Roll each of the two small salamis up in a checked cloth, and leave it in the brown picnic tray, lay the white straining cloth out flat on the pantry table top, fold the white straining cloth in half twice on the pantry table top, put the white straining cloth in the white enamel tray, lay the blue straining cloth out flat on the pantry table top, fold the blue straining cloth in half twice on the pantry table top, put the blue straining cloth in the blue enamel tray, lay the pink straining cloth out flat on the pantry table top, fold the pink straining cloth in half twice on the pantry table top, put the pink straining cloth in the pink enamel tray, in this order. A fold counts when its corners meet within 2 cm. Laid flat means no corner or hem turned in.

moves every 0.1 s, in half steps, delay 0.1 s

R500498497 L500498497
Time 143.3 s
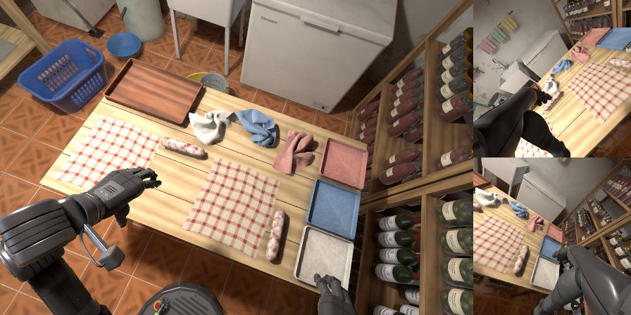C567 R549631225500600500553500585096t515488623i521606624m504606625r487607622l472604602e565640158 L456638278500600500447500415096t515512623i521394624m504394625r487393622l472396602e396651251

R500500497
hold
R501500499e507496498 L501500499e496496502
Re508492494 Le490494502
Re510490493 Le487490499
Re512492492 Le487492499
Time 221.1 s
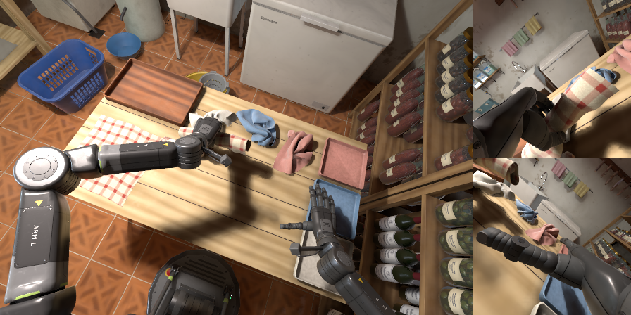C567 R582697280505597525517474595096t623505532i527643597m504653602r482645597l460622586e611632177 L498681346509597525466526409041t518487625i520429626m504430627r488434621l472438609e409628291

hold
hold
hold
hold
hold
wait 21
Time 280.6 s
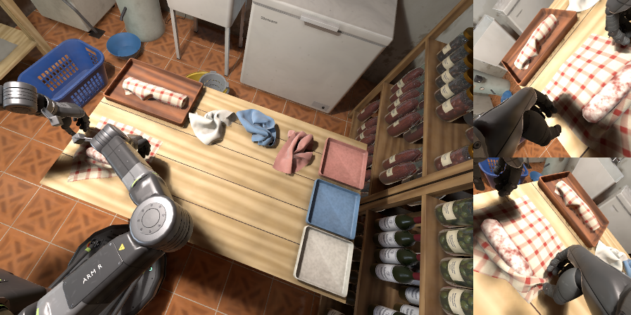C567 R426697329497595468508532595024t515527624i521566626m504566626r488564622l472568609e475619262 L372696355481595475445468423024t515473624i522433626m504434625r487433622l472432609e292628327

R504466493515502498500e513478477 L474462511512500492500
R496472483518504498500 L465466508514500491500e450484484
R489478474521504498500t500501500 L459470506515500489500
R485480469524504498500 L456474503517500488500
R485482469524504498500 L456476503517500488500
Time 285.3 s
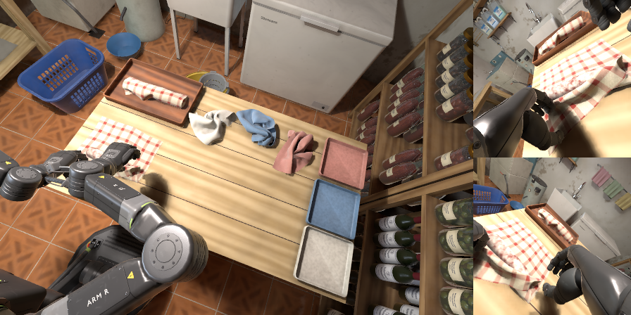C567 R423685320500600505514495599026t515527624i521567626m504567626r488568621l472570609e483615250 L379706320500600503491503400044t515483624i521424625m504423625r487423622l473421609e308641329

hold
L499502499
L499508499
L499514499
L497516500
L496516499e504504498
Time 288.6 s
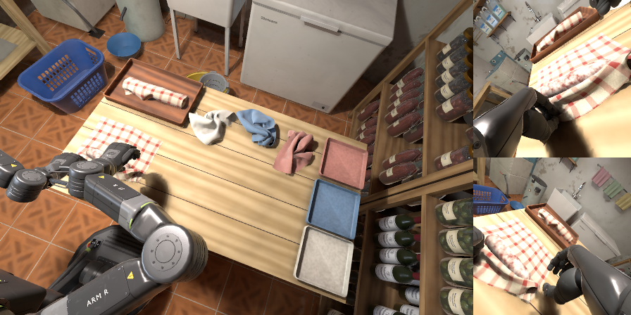C567 R423685320500600505514495599026t515527624i521567626m504567626r488568621l472570609e483615250 L378712320500600503491503400000t517457621i521444624m504446623r487446622l473445609e308644328

Lm500502500
Li499510497r500501500l500501500
L500500497
L500494500499502501500t501487495m500502499r500501500
L499484501499504501500l500501500
L499474504500504500500i499510496r500501500
L499466504500506500500i499511496m501503499r500501500l500501500
L497466506500506500500t501487494
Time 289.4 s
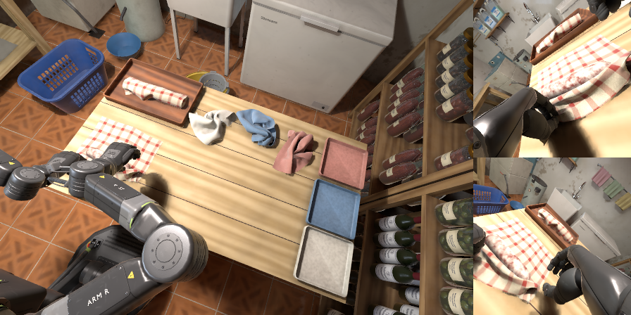C567 R424685320500600505514495599026t515527624i521567626m504567626r488568621l472570609e483615250 L378710321500600502489502401000t516457622i521444625m504447623r487448621l473446609e307642329

L499466507497508500500l500501500
L500468511494510500500
L501470517494514500500r500501500e476470500
L501472520494516500500t501486494
L501472520493518502500
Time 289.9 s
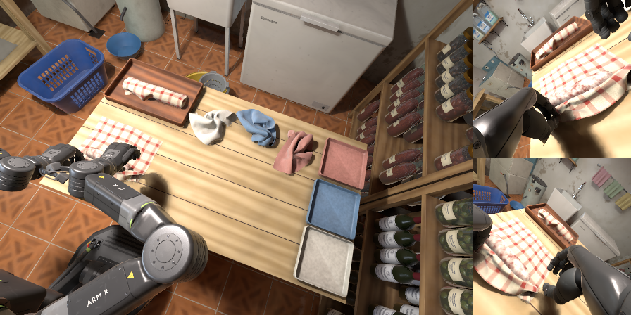C567 R423685320500600505514495599026t515527624i521567626m504567626r488568621l472570609e483615250 L378702323499600500482500402000t516457622i521444625m505447624r487449622l473447609e302636329

L501472520493518502500
L501472520493516502500
L501478514496512502500
L500486508497508500500
L500492503
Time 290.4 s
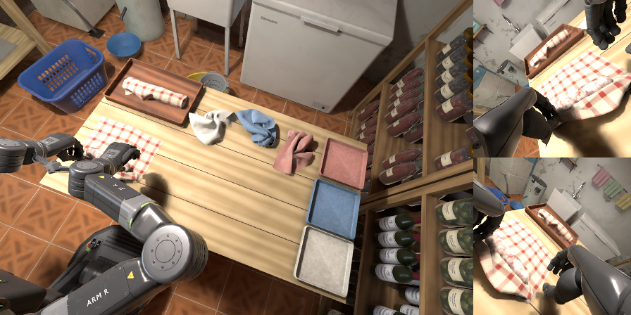C567 R423685320500600505514495599026t515527624i521567626m504567626r488568621l472570609e483615250 L379695329497600494467494406000t516456622i521444625m505447624r487450622l473448609e296630328

hold
hold
hold
hold
R497506494500508500500t500496500i500504500m500504500r500504500l500504500 L497498497500504500500
R495514493500516500500t500495500i500505500m500505500r500505500l500505500 L497498497500510500500
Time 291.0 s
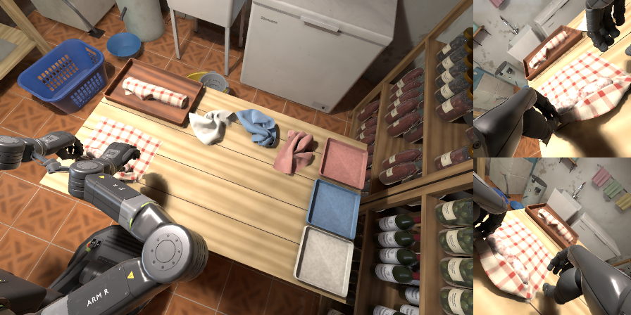C567 R423685320500600505514495599026t515527624i521567626m504567626r488568621l472570609e483616250 L379694329497600494465493406000t516456622i521444625m505447624r487450622l473448609e296630328

R493520490499524499500e486506527 L496498499500516500500
R493522490499530499500e479506535 L496498499500518500500
R492526488500534500500e477512536 L496498499500518500500
R492528488500534500500 L496500499500520500500
R492526488500532500500 L496498499500520500500
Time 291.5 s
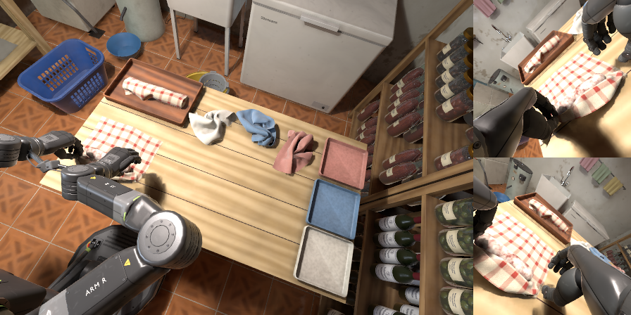C567 R422690318501600504535495594035t515522624i521572626m504572626r488573621l472575609e479618256 L379694329496600494454493412000t516456622i521444625m505447624r487450622l473448609e292630327

R494528489499532499500 L497498497500520500500
R494528489499534499500 L497498497500518500500
R494526489500532500500 L497498497500518500500
R494520489499526501500e480514525 L497498497500516500500e487492496
R497514492499518501500 L497498497500510500500
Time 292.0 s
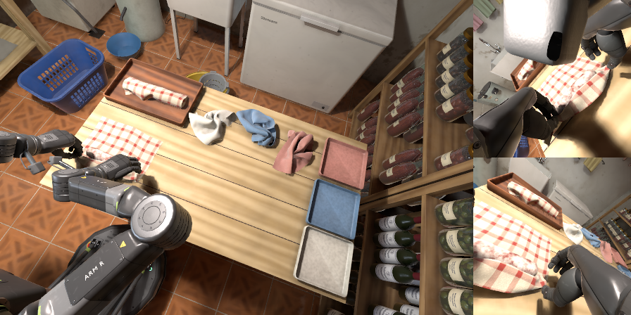C567 R421698316503600503560496580035t515522624i521572626m504572626r488573621l472575609e473624265 L378694329495600495439493421000t516456622i521444625m505447624r487450622l473448609e288630326

hold
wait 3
R499498499
L501498499
hold
L501498499500502500500
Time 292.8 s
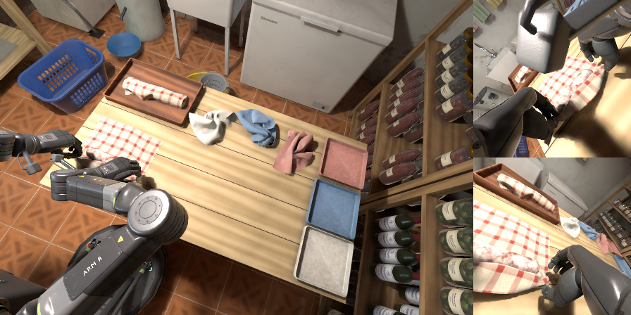C567 R420700315502600502567497575035t515522624i521572626m504572626r488573621l472575609e471625267 L378694329495600495436493424000t516456622i521444625m505447624r487450622l473448609e287629326

hold
hold
R500506497
R500514497
R500522497 L500498497
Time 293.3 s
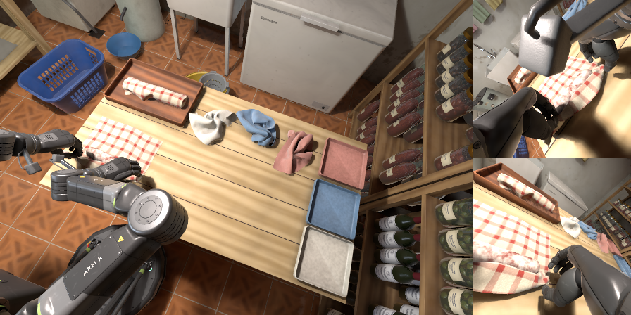C567 R420701315502600502567497575035t515522624i521572626m504572626r488573621l472575609e471625267 L378694329495600495435493424000t516456622i521444625m505447624r487450622l473448609e287629326

R500526497
R500528497
R500526497
R500522497
R500514497
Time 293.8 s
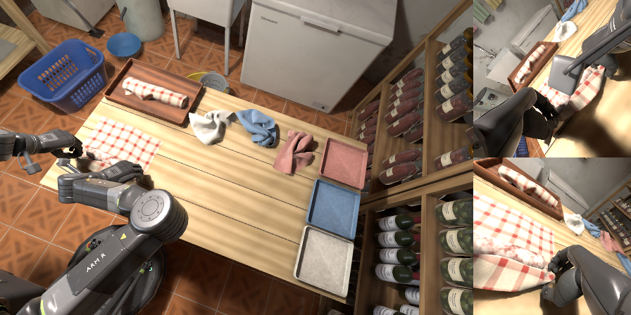C567 R420708314502600502567497575035t515522624i521572626m504572626r488573621l472575609e471630268 L378694329495600495435493424000t516456622i521444625m505447624r487450622l473448609e287629326

R500506497
hold
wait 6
Rt500505501i500494500m500494500r500495500l500496500
hold
Rt500505500i500494500m500494500r500495500l500495500
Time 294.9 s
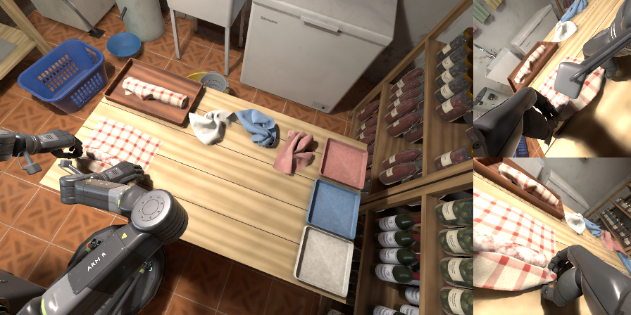C567 R420709314502600502567497575031t515524625i521569626m504569626r488570621l472573609e471631268 L378694329495600495435493424000t516456622i521444625m505447624r487450622l473448609e287629326

Rt500506500i500494500m500494500r500495500l500495500
Rt500506500i500494500m500494500r500495500l500495500
Rt500505500i500494500m500494500r500495500l500495500
Rt500506500i500494500m500494500r500495500l500494500
Rt500506500i500494500m500494500r500495500l500494500
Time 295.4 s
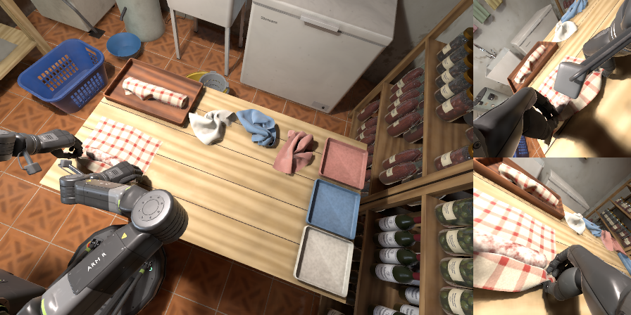C567 R421709314502600502567497575013t515532625i521560626m504560626r488563621l472565609e471631268 L378694329495600495435493424000t516456622i521444625m505447624r487450622l473448609e287629326

Rt500506500i500494500m500494500r500495500l500494500
Rt500506499i500493499m500494499r500495500l500494500
Rt500506499i500493499m500494499r500495500l500494500
Rt500505500i500494499m500494500r500495500l500494500
Rt500505500i500494499m500495500r500495500l500494500
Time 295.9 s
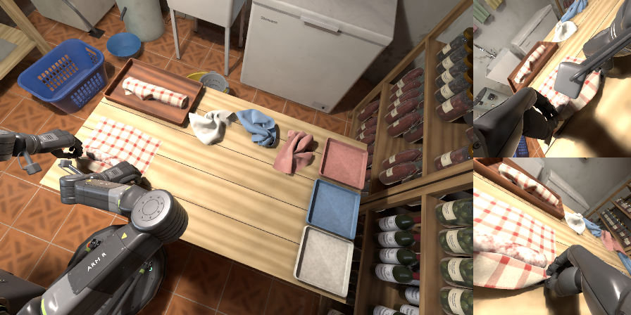C567 R420709314502600502567497575000t515538625i521553626m504552625r488555622l472556610e471631268 L378694329495600495435493424000t516456622i521444625m505447624r487450622l473448609e287629326

Rt500506500i499496499m500497500r500494500l500494500
Rt501513496i499492497m501496498r500494500
R499494499500496500500t502522492i498488496m501494497
R499486499500490500500t503527489i498484494m501492496e504482496
R498478496500484500500t503526489
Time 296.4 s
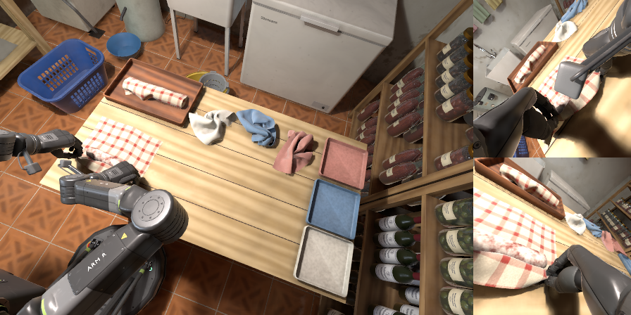C567 R420709315502600502565497576000t515539626i521552626m504549626r487547622l472549610e471631268 L378694329495600495435493424000t516456622i521444625m505447624r487450622l473448609e287629326

R498470493499478501500
R500468492497474500500
R498466493499474501500
R498466493499474501500
R500464494497472503500
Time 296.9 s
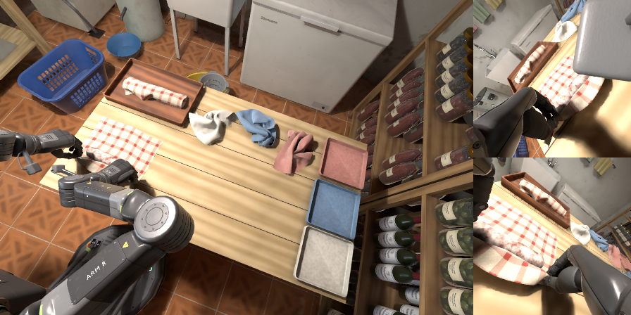C567 R420702313501600501549498587000t514539625i519552626m504549626r487547622l472549610e475625264 L378694329495600495435493424000t516456622i521444625m505447624r487450622l473448609e287629326

R500470494497476503500
R498478496499482501500
R498486496500490500500
hold
hold
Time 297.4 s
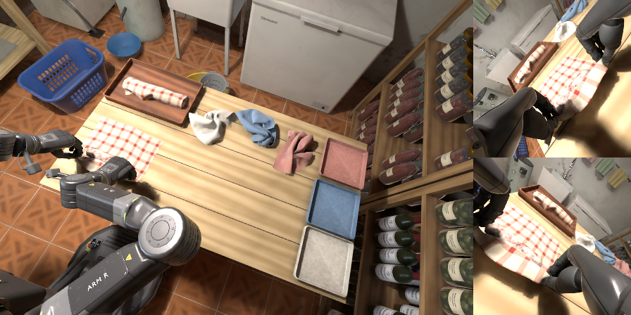C567 R420696312500600500534500594000t514539625i519552626m504549626r487547622l472549610e479621258 L378694329495600495435493424000t516456622i521444625m505447624r487450622l473448609e287629326

hold
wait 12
R502492504497492500500e503488494 L497494506500498500500
R505486510493482502500e504478487 L496488516500496500500
R509480517489472503500 L495484526499496501500
R511478521486470503500 L497486530497496503500
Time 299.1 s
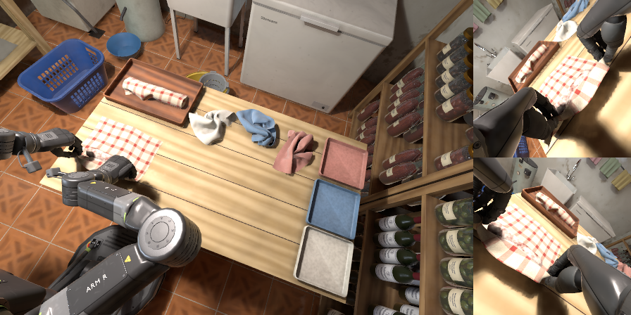C567 R420695313500600498529502596000t514539625i519552626m504549626r487547622l472549610e480618256 L377693331495600495436493423000t516456622i521444625m505447624r487450622l473448609e287628326

R513480531486478503500 L503488535494496503500
R513488536486490503500 L509492538492498506500
R513498539486498503500 L513498539489500509500
R513504539485500502500 L516504539488500510500
R513514536485500502500 L516514536488500510500
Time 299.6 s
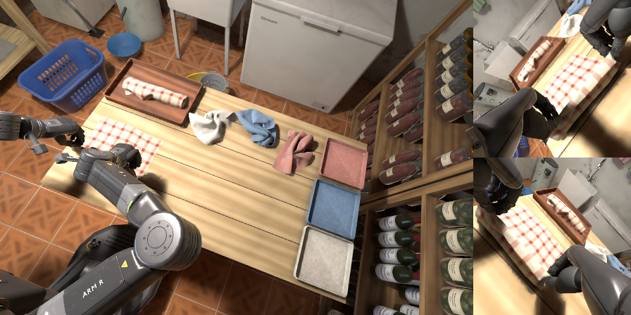C567 R423692320498599486513514598000t514540625i519552626m504549626r487547622l472549610e479615256 L378691339491599490438486422000t516456622i521444625m505447624r487450622l473448609e289627327

R510518534485500502500 L513520533488500510500e537500507
R511526529485500502500 L511526529488500510500e540504507
R508528527485500502500 L509528525489500509500e536512506
R508534521486500501500 L508536521489500509500
R506532520489500500500 L506532520490498507500
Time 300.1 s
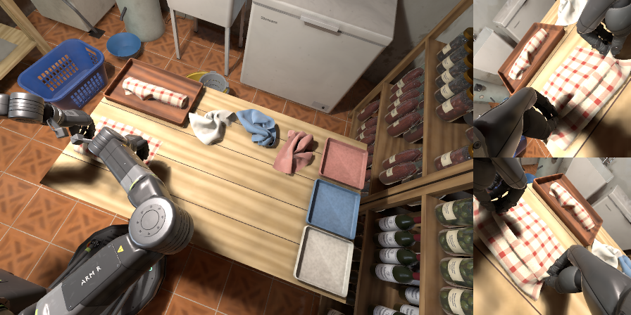C567 R426698329496595470513530594000t514540625i519552626m504549626r487547622l472549610e474619263 L382697348481595477440470425000t516456622i521444625m505447624r487450622l473448609e299628328

R506528514490500502500 L505526515493498507500
R505518510493500502500 L503518508496500504500
L503508503
L500500500500500500500
L499496499
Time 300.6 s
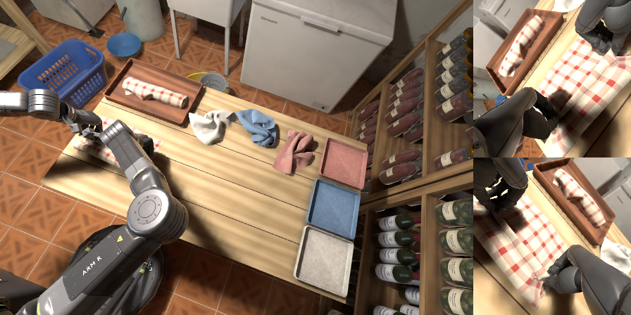C567 R428704333495593463512538592000t514540625i519552626m504549626r487547622l472549610e471623267 L383704351476593471442463427000t516456622i521444625m505447624r487450622l473448609e305632329

R499498499
hold
hold
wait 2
R500502500 L500502500
R501504501 L500506500
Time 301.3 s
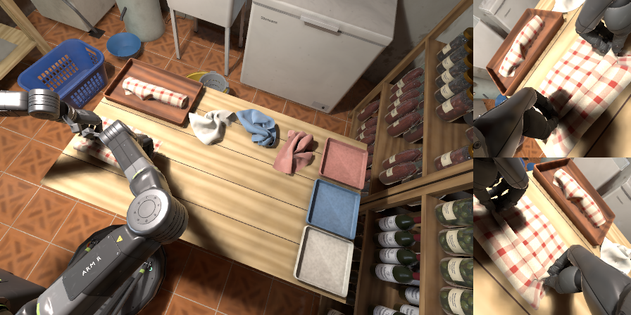C567 R428704333495593463512537592000t514540625i519552626m504549626r487547622l472549610e471623267 L383703352476593471443463427000t516456622i521444625m505447624r487450622l473448609e305632329

R502506504 L500510503
R502506504 L500508503
hold
hold
hold
